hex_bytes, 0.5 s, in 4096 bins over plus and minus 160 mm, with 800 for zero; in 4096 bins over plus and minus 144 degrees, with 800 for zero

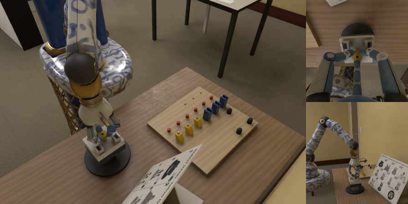R -164 568 429, 2 100 1, -99 2 -14, 19, tips 0 -17 145, 16 8 145, -16 10 145. Base. Camera 704, -1 71 71, 100 2 0

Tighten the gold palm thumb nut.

8137F78017FB80CB8DF7D8007E581F8268188317D480982D800800800
